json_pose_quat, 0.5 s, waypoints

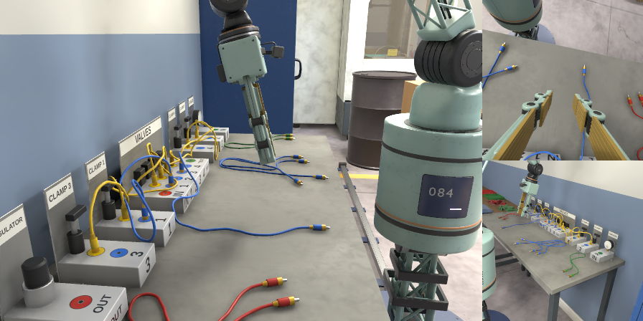R 323 -457 999, 8 25 -96, 99 6 10, 49. Camera 1160 -372 1249, -94 -16 -31, -17 99 -1
{"arm": {"position": [0.323, -0.457, 0.999], "rotation": [0.058, -0.673, -0.727, -0.120], "gripper": 0.049}}

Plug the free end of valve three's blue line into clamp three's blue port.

{"arm": {"position": [0.390, -0.386, 0.949], "rotation": [0.295, -0.590, -0.697, -0.280], "gripper": 0.053}}
